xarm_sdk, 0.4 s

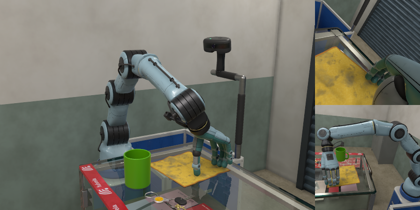R 193 676 917, -1 0 -100, -96 -28 1, 82, tips 18 5 147, 25 104 149, 5 106 149, -15 104 145, -33 108 129. Camera 804 1464 1370, -46 -85 -25, -88 48 0
arm.set_servo_cartesian([193.2, 676.4, 917.4, 179.2, 0.1, -73.7])
arm.set_gripper_position(612)
arm.move_thumb(17.6, 5.4, 147.4)
arm.move_index(24.9, 104.3, 149.1)
arm.move_middle(4.8, 106.5, 148.7)
arm.move_ring(-14.8, 103.9, 144.7)
arm.move_little(-33.1, 107.5, 129.3)

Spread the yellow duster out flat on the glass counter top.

arm.set_servo_cartesian([197.3, 679.3, 951.9, 179.1, 0.1, -80.1])
arm.set_gripper_position(493)
arm.move_thumb(17.7, 15.9, 147.5)
arm.move_index(24.9, 95.6, 149.1)
arm.move_middle(4.8, 98.2, 148.7)
arm.move_ring(-14.8, 96.0, 144.7)
arm.move_little(-32.8, 97.6, 129.9)
